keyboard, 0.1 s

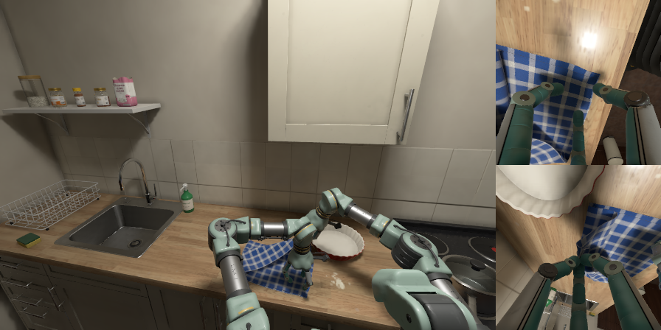R 234 655 812, -31 90 31, -65 4 -76, 0, tips 0 -6 148, 10 6 148, -4 4 148. L 174 740 645, 0 100 -1, 40 -1 -92, 50, tips 0 33 147, 28 -17 147, -28 -16 146. Camera 786, -1 37 93, 100 3 0

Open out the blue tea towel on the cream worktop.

R> z10 L> f6
